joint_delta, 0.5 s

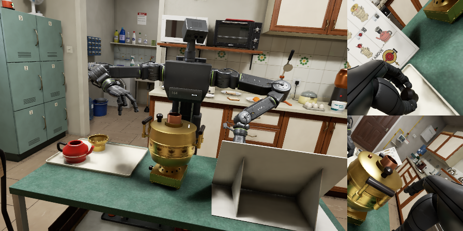R joints 83 61 -80 93 126 -48 -48, 564 -190 285, 16 34 -93, 39 84 37, 81, tips 13 -10 103, 19 85 106, 5 89 105, -9 34 56, -18 33 51. L joints 77 80 -113 129 25 -45 71, 411 282 65, 0 0 -100, -99 14 0, 20, tips 13 -23 104, 20 -55 105, 5 -57 105, -8 -34 50, -18 -33 46. Torso joints 705. Base. Camera 1371 96 532, -95 -12 -29, -15 99 8

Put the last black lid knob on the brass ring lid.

R514495498496495488525486t500511501i500491500m500487500r500500500l500500500 L513509507513525490481485t500490498i499504499m499507497r500500498l500499498
